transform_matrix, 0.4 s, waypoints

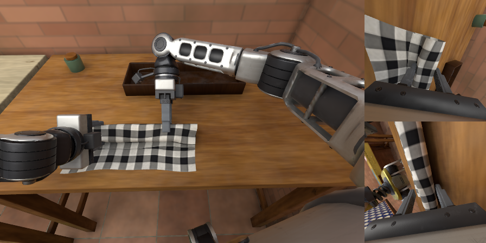R 401 -79 41, -67 23 -70, 67 -23 -71, 51. L 439 102 38, 66 -22 -72, 68 -23 70, 44. Base. Head -19 50. Camera 113 -25 414, 60 -21 -77, -32 -95 0
right matrix: 0.321 0.667 -0.672 0.401 0.947 -0.226 0.227 -0.079 -0.001 -0.710 -0.705 0.041; gripper: 0.051
left matrix: 0.321 0.680 0.659 0.439 0.947 -0.229 -0.225 0.102 -0.001 0.697 -0.717 0.038; gripper: 0.044
base: 0.000 0.000 0.000
head: -0.329 0.881

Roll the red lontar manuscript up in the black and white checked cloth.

right matrix: 0.320 0.659 -0.680 0.399 0.947 -0.224 0.229 -0.079 -0.001 -0.718 -0.696 0.039; gripper: 0.021
left gripper: 0.034
